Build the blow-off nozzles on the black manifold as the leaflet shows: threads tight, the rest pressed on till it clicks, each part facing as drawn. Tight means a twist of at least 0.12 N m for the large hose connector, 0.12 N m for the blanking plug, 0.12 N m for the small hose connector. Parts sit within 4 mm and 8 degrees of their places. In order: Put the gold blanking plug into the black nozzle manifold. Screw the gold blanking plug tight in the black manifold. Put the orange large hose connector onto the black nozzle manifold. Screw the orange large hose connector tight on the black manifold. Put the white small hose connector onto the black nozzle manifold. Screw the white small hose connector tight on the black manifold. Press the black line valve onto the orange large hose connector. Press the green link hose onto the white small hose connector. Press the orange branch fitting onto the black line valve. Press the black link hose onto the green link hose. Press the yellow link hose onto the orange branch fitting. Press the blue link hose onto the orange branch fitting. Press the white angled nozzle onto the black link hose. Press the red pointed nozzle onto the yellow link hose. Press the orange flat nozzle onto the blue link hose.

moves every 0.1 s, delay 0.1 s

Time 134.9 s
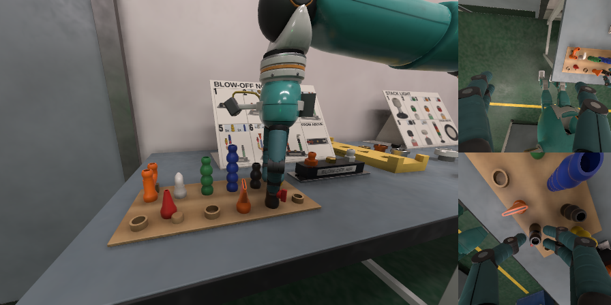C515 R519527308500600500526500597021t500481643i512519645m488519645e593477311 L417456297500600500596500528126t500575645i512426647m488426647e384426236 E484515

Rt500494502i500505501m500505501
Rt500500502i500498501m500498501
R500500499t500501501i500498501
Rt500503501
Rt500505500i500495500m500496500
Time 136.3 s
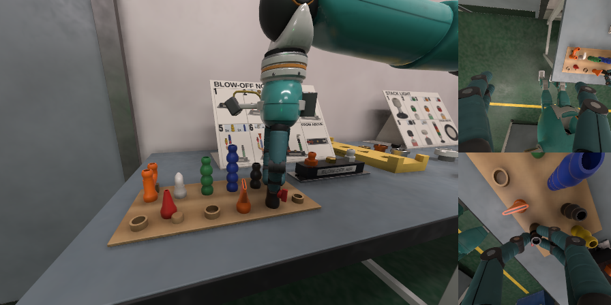C515 R519527308500600500526500597008t500487645i512511647m488513646e594476311 L417456297500600500596500528126t500575645i512426647m488426647e384426236 E484515

R514479512501509499500m500485494
R524482522501515498500i500485494
R529484529501519498500i500485493
R531486532502520498500t500517492i500484493m500484493
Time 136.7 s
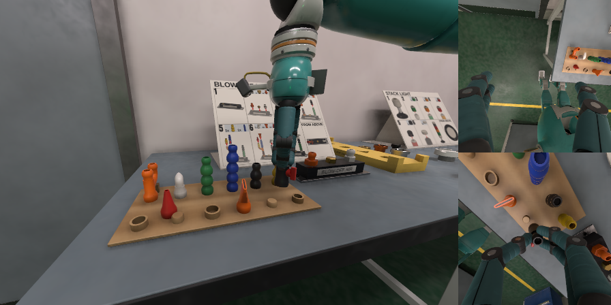C515 R525519313501600501538499593006t500489644i512511647m488513646e598471309 L417456297500600500596500528126t500575645i512426647m488426647e384426236 E484515

R532486533502519498500
R532485532502519498500m500483493
R531486531503519498500t500518491i500483492e512486490
R529488530503518498500
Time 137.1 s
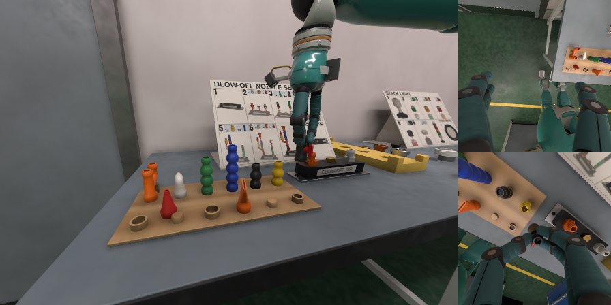C515 R539512327504600502563495577006t500489644i512511647m488513646e607466303 L417456297500600500596500528126t500575645i512426647m488426647e384426236 E484515

R525490526503515498500t500519490m500482492
R519492521502512499500i500482491
R512500513502509499500t500520490
R507507506501505499500
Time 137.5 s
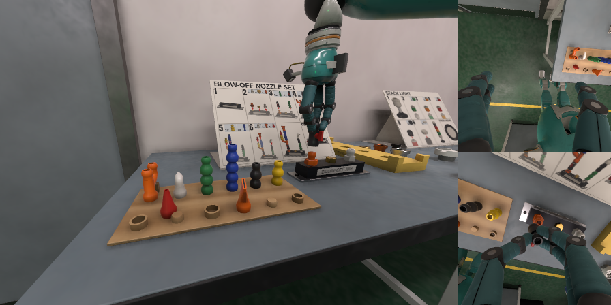C515 R550507339507600504580492560006t500489644i512511647m488513646e610462300 L417456297500600500596500528126t500575645i512426647m488426647e384426236 E484515

R503507502501502500500i500481490m500481491
Rt500521489i500480490m500480491
hold
hold
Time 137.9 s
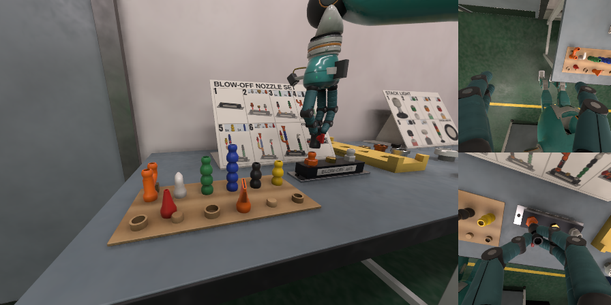C515 R552509341508600505583490556006t500489644i512511647m488513646e611462300 L417456297500600500596500528126t500575645i512426647m488426647e384426236 E484515

R499501500
R498503500501499499500
R498505499501498498500
R497505499501498498500
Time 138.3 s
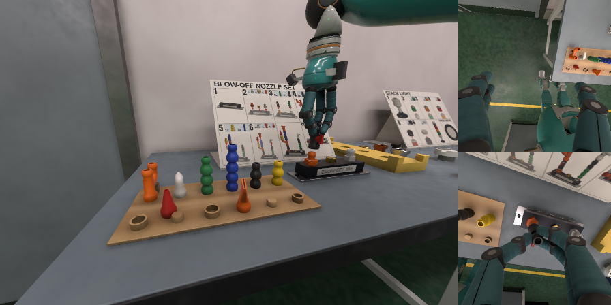C515 R551510341509599507582489556006t500489644i512511647m488513646e611463300 L417456297500600500596500528126t500575645i512426647m488426647e384426236 E484515

R498505500501498499500
R500505500
R500506499
R500505499
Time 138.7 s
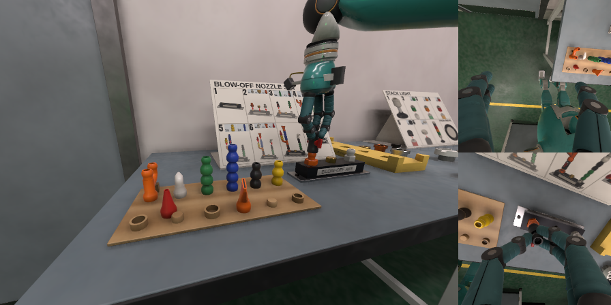C515 R551513341510599508580487558006t500489644i512511647m488513646e610464300 L417456297500600500596500528126t500575645i512426647m488426647e384426236 E484515

R500505500
R499506500
R499506499
R499506499500500500500
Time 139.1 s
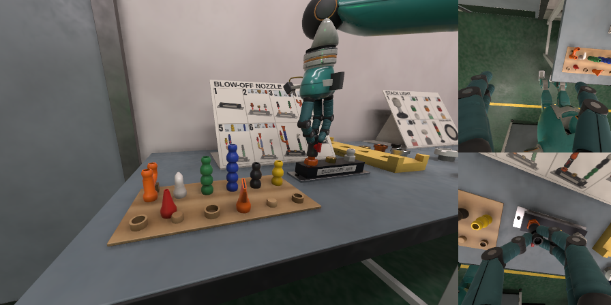C515 R551515341510599508580487558006t500489644i512511647m488513646e610464300 L417456297500600500596500528126t500575645i512426647m488426647e384426236 E484515

R499507500i500479489m500479490
R500499500
R499499500
hold
